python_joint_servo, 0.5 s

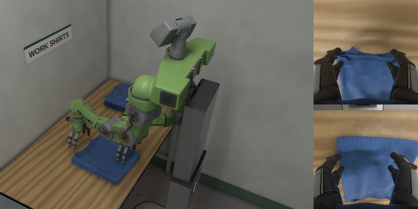R joints -41 -33 29 104 141 121 90, 265 -25 871, 0 7 -100, 1 100 7, 118, tips 18 -67 147, 18 67 147, -18 67 147, -18 -66 147. L joints -22 18 32 39 145 107 -105, 563 14 883, 3 2 -100, -4 -100 -2, 118, tips 18 67 147, 18 -67 147, -18 -67 147, -18 66 147. Torso joints 829. Base. Camera -308 1131 2195, 27 -76 -59, -91 -40 9
right.servo_j([-0.709, -0.568, 0.500, 1.820, 2.466, 2.114, 1.572])
right.gripper.move(0.118)
right.move_thumb(0.018, -0.067, 0.147)
right.move_index(0.018, 0.067, 0.147)
right.move_middle(-0.018, 0.067, 0.147)
right.move_ring(-0.018, -0.066, 0.147)
left.servo_j([-0.375, 0.314, 0.565, 0.679, 2.523, 1.862, -1.831])
left.gripper.move(0.118)
left.move_thumb(0.018, 0.067, 0.147)
left.move_index(0.018, -0.067, 0.147)
left.move_middle(-0.018, -0.067, 0.147)
left.move_ring(-0.018, 0.066, 0.147)
torso.move(0.829)
base.move(0.000, 0.000, 0.000)

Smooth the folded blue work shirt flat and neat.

right.servo_j([-0.703, -0.631, 0.597, 1.855, 2.310, 2.289, 1.471])
right.gripper.move(0.085)
right.move_thumb(0.018, -0.053, 0.147)
right.move_index(0.018, 0.046, 0.147)
right.move_middle(-0.018, 0.045, 0.147)
right.move_ring(-0.018, -0.045, 0.147)
left.servo_j([-0.303, 0.068, 0.771, 0.820, 2.457, 2.041, -2.008])
left.gripper.move(0.087)
left.move_thumb(0.018, 0.053, 0.147)
left.move_index(0.018, -0.047, 0.147)
left.move_middle(-0.018, -0.046, 0.147)
left.move_ring(-0.018, 0.045, 0.147)
